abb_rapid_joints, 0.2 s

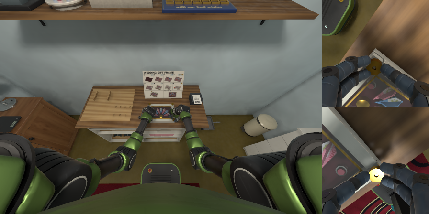R joints -7 9 75 31 -62 121, 562 -121 866, -4 -5 -100, -56 -83 6, 16, tips 0 -17 144, 12 16 145, -12 16 146. L joints -18 10 74 -32 -62 -119, 563 116 866, -5 -3 -100, 84 55 -6, 14, tips 0 16 144, 12 -15 146, -12 -14 146. Torso joints 794. Base. Head 0 57. Camera 129 -1 1786, 53 0 -85, 0 -100 0
T_ROB_R: MoveAbsJ [-6.8,9.5,74.8,31.0,-61.5,121.2], vmax, fine, tool0;
T_ROB_R: g_MoveTo 15.7;
T_ROB_R: Set_thumb [0.0,-17.1,144.1];
T_ROB_R: Set_index [11.5,15.5,145.1];
T_ROB_R: Set_middle [-11.5,15.8,145.8];
T_ROB_L: MoveAbsJ [-18.2,10.1,73.8,-32.3,-62.5,-118.8], vmax, fine, tool0;
T_ROB_L: g_MoveTo 13.8;
T_ROB_L: Set_thumb [0.0,16.3,144.1];
T_ROB_L: Set_index [11.5,-15.4,145.6];
T_ROB_L: Set_middle [-11.5,-13.8,146.0];
Set_torso [793.7];
Set_base [0.0,0.0,0.0];
Set_head [-0.1,57.4];

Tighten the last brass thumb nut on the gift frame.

T_ROB_R: MoveAbsJ [-10.4,6.3,78.6,11.0,-48.1,161.1], vmax, fine, tool0;
T_ROB_R: g_MoveTo 0.6;
T_ROB_R: Set_thumb [0.0,-6.3,140.2];
T_ROB_R: Set_index [11.5,9.5,143.2];
T_ROB_R: Set_middle [-11.5,7.2,143.1];
T_ROB_L: MoveAbsJ [-14.7,6.5,78.2,-14.1,-48.4,-157.2], vmax, fine, tool0;
T_ROB_L: g_MoveTo 0.2;
T_ROB_L: Set_thumb [0.0,8.1,141.2];
T_ROB_L: Set_index [11.5,-5.7,141.8];
T_ROB_L: Set_middle [-11.5,-8.8,144.0];
Set_base [0.0,0.1,0.0];
